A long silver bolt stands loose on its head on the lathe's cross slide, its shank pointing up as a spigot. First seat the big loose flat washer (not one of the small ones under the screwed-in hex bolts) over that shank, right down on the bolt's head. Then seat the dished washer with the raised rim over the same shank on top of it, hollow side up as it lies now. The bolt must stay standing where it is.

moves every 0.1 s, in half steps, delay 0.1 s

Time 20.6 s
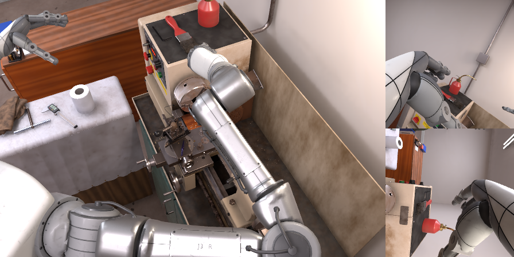C553 R506673435530556577413484546073t509490633i517612634m507547581r489543572e537670305 L406653441593537503490531405104t509510633i525388635m507387635r489387631e317711451

R477560478450486503500
R485554473453488500500e503500547
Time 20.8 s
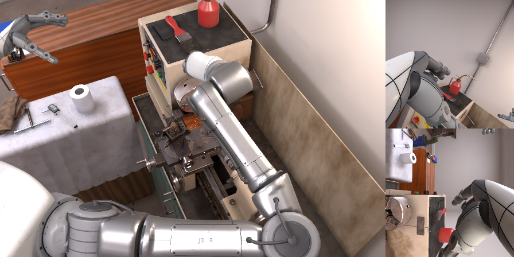C553 R503680433525570567411490544073t509490633i517612634m507547581r489543572e538670310 L405653441593537503490531405104t509510633i525388635m507387635r489387631e317711451

R491544470459490497500e502494534
R494536470465490498500e501494533
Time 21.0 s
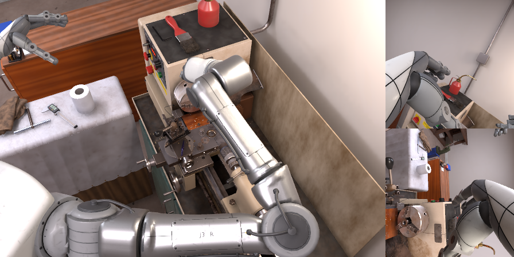C553 R501687430522580555409497540073t509490633i517612634m507547581r489543572e538670314 L405653441593537503490531405104t509510633i525388635m507387635r489387631e317711451

R498528472469490499500e501496527
R499522476473492498500
